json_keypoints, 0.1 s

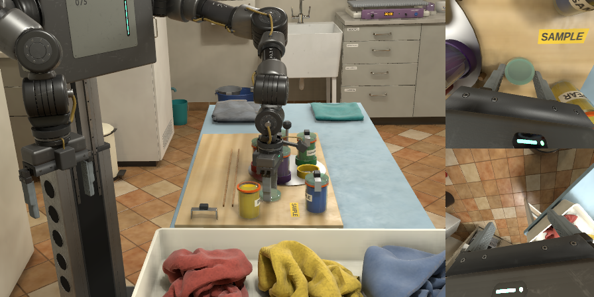R 500 -397 1067, 0 0 -100, 0 100 0, 110. L 553 185 880, 0 0 -100, 41 -91 0, 59. Base. Camera 1371 -865 1522, -64 68 -36, 74 68 -4
{"right": {"points": [499.7, -397.2, 1187.2, 499.6, -462.2, 1067.2, 499.7, -332.2, 1067.2]}, "left": {"points": [553.3, 185.1, 1000.2, 569.3, 149.2, 880.2, 536.8, 221.0, 880.2]}, "base": [0.0, 0.0, 0.000]}

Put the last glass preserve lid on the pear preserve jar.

{"right": {"points": [499.6, -397.3, 1187.3, 499.5, -462.3, 1067.3, 499.6, -332.3, 1067.3]}, "left": {"points": [552.7, 183.4, 1021.2, 566.8, 152.3, 901.2, 537.9, 214.7, 901.3]}, "base": [0.1, 0.0, 0.000]}
